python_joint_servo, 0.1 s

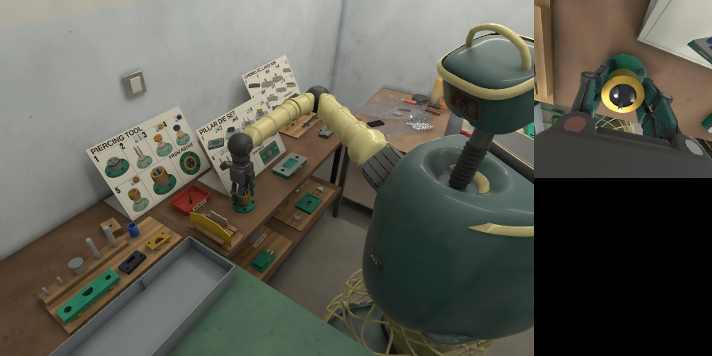R joints 136 89 44 131 91 90 88, 497 -451 55, 0 0 -100, -73 -69 0, 54. Torso joints 529. Base. Camera 605 436 866, -17 -76 -63, -98 22 0
arm.servo_j([2.380, 1.551, 0.775, 2.281, 1.591, 1.573, 1.538])
arm.gripper.move(0.054)
torso.move(0.529)
base.move(0.000, 0.000, 0.000)

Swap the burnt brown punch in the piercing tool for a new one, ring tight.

arm.servo_j([2.381, 1.549, 0.773, 2.283, 1.591, 1.571, 1.706])
arm.gripper.move(0.044)
